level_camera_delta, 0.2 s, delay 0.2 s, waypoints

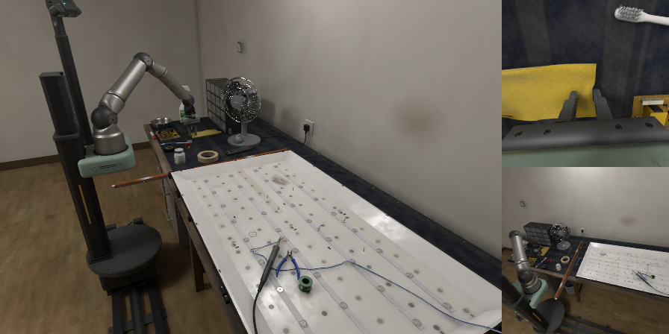R -381 664 1858, 5 100 3, -87 5 -49, 27. Base. Camera 677, 0 44 90, 100 0 0

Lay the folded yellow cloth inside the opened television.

R510502506500500500481 B500500500
